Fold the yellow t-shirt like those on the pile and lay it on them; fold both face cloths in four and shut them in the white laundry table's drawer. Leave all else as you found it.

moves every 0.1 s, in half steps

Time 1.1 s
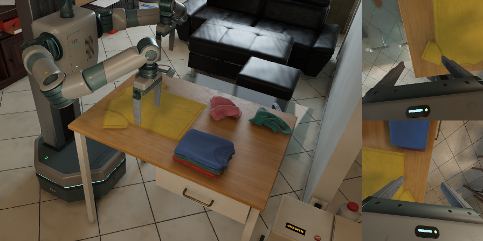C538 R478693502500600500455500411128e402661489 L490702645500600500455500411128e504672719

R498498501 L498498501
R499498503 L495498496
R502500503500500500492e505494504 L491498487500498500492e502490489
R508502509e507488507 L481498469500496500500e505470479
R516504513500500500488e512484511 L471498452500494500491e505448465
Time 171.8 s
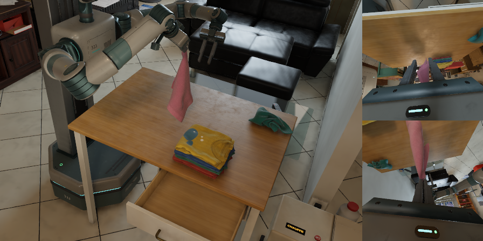C538 R511650560534571562431475568002e424644478 L540700628473565429593500464040e510674743

R504496499504532531500 L483490485491490504500
R503496498504532531500 L483492483489490502500
R503496498506532530500 L483492483489488502504
R503496498506534530500 L482492478489488502500
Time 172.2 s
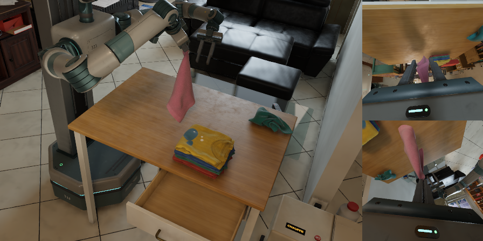C538 R512650560532575558449462577002e426639481 L538699625476561424595499470044e508674746

R504498499504534531500 L482490478491488504500
R504498499504534531500 L483490475491490504500
R506498498504532531500 L483490475492490503500
R506498498506532530500 L485492474491490501500
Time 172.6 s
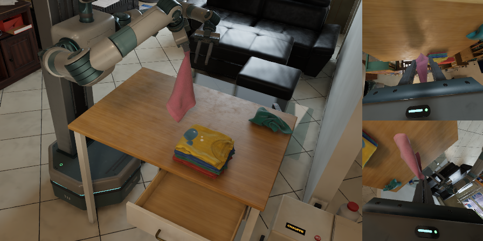C538 R513650560529579554471453584002e427634484 L536698622480556420597500475044e506675747

R506496498505532528500 L486492476491490501500
R504496499504534527500e509470523 L486490476491490501500
R506496501503536525500 L485490474491490501500e497496502
R506496501503538525500 L485490474491490501500
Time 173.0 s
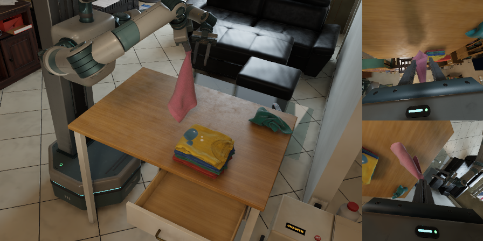C538 R515650560527582551494449586002e428630487 L534697618484552416598500481044e505675748

R506496498504538524500 L483490473491490501500
R505498497503540522500 L485492471494492502500
R506498498503538522500 L487492470494492502500
R506498501501538523500 L488490469493492500500
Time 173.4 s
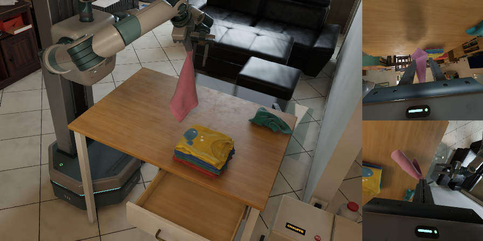C538 R516650560527584547519448583002e429625490 L532696613487549414599500486044e505675748

R506496501501538523500 L489490466493490500500
R504498499501540523500 L489492466493490500500
R505498497503540522500 L489492464493490500500
R503500498503538522500 L489492464493492500500
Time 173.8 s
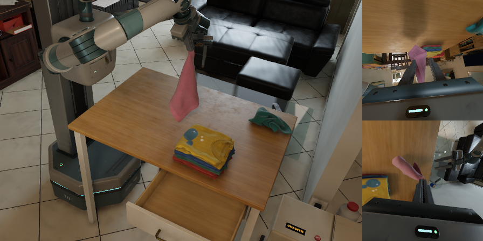C538 R517650560525587542543451576002e430621494 L531695608492546411600500491044e506675747

R503498498503538522500 L491492462491492501500
R504498499503536522500 L492492464493492500500
R504498499502534520500 L496492466493492500500
R504498499502532520500 L496492469493492500500
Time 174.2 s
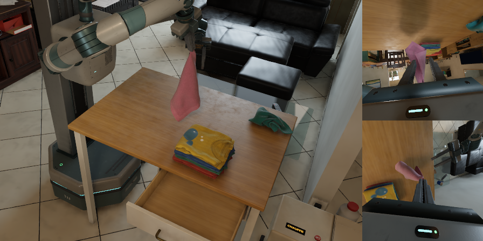C538 R518650560522589539562456565002e431617497 L530694602496542409600500495044e508675745

R503498498503530518500 L496492469493494500500
R503496501501528516500 L497492471494494499500
R502496499502524513500 L496494473496494501500
R502496499501520512500 L497494478e511492485
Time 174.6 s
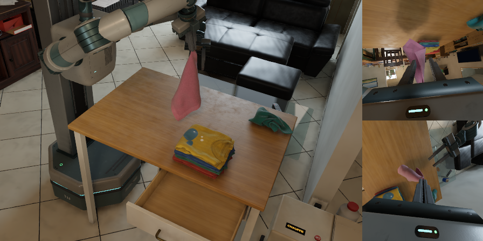C538 R519649560520591537575462554002e432615500 L530693598499539408600500499044e510675742

R501498497501516509500e508492519 L495496482496496501506e511492488
R499498498500512507500 L497496485
R497498499501508504500 L496498488
R496496501499506503500
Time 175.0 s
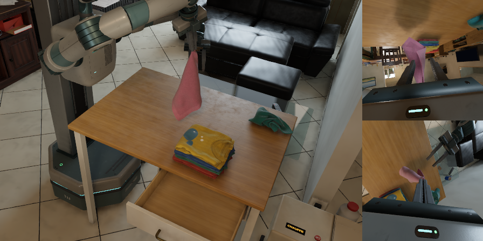C538 R520649560518591536580465549002e433614503 L530693596500538407600500500050e512673741

hold
hold
hold
hold
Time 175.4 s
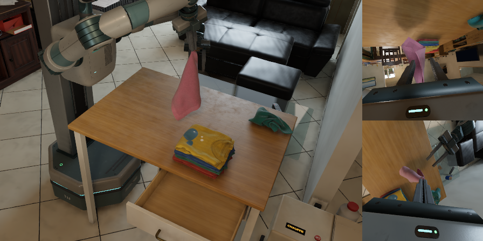C538 R520649560518592536580465548002e433613503 L530693596500538407600500500050e512673741

hold
hold
hold
hold
hold
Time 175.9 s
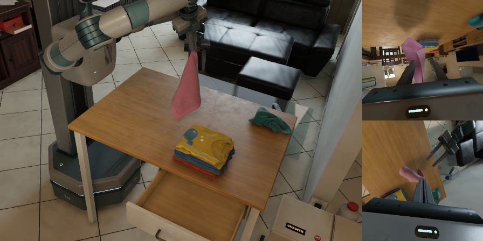C538 R520649560518592536580465548002e433613503 L530693596500538407600500500050e512673741

hold
L497498499
hold
hold
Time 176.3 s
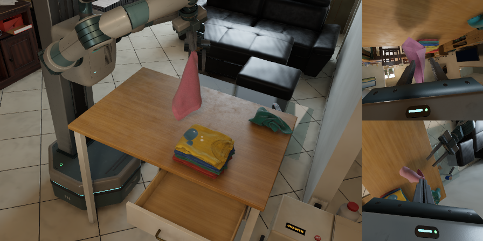C538 R520649560518592536580465548002e433613503 L530693596500538407600500500050e512673741

hold
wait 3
L497498499500498500500
L498498497500496500500
L497500495502492499500
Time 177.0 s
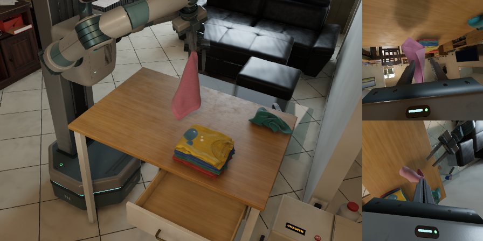C538 R520649560518592536580465548002e433613503 L530693596501538407600500501050e512673741

L495502493502490499500
L496508491503486501500
L494510487503484501500
L491510484503482501500
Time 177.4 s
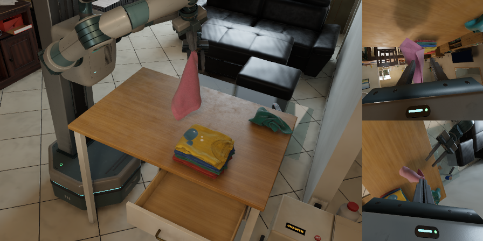C538 R520649560518592536580465548002e433613503 L530694594507539408600500507050e512672740

L489508481502482499496e515494480
L488510479502480499500
L487510477500480500500
L487512477501478502500
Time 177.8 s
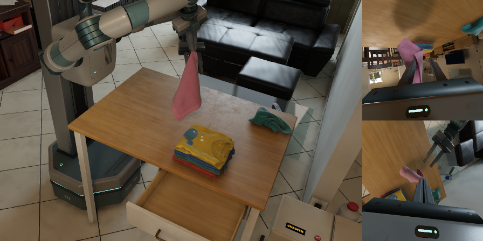C538 R520649560518592536580465548002e433613503 L528696591516540410598500517046e515672737

L487510477501478502500
L486512476503480501500
L487512475502480499500
L486514473502480499500
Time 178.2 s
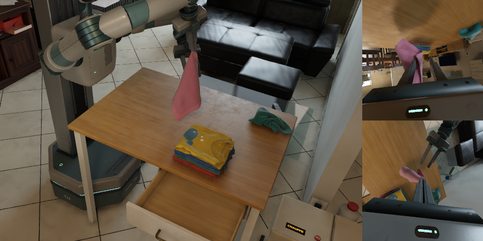C538 R520649560518592536580465548002e433613503 L527699588526541413596500529046e519676731

L484516470500478500500e537524438
L486516469500478500500
L489514466500480500500
L497516461500482500500
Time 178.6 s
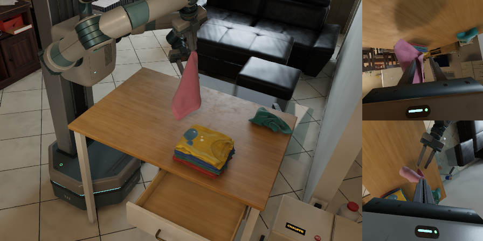C538 R520649560518592536580465548002e433613503 L525701583536541416592500539046e525679720

L504520456500484500500
L510520454500488500500
L512518458500490500494
L512512468500492500500
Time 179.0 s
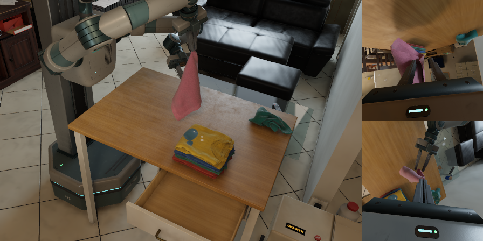C538 R520649560518592536580465548002e433613503 L526705576542541419589500546040e529683709

R497498499 L509508477
L504504488499496498500
hold
hold
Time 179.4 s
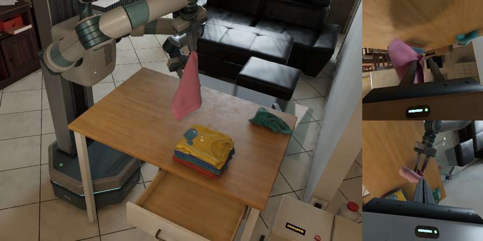C538 R520649560518592536580465548002e433613503 L527706573544541420587500549040e530685704

hold
hold
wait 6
L498498501500500500485
hold
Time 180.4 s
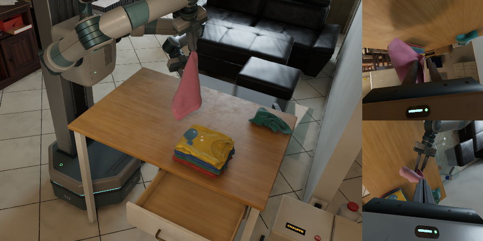C538 R520649560518592536580465548002e433613503 L528706573544541420587500549025e530685704

hold
hold
L497498499500500500487
hold
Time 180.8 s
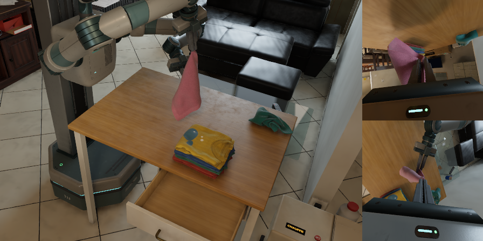C538 R520649560518592536580465548002e433613503 L528706573544541420587500549012e530685705

L497498499502500499488
Le502492499
hold
L497498499500500500500
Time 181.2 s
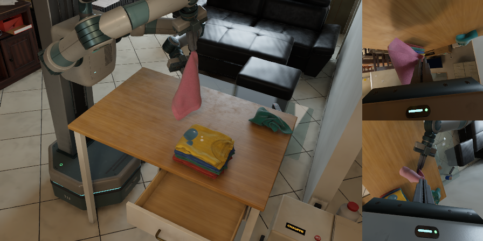C538 R520649560518592536580465548002e433613503 L527706573544541420587500549003e530684704

hold
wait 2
R497500499500498500500 L498496501
R497500499502496499500 L498496504501502502500
R499500498501492497500 L499494506503504501500
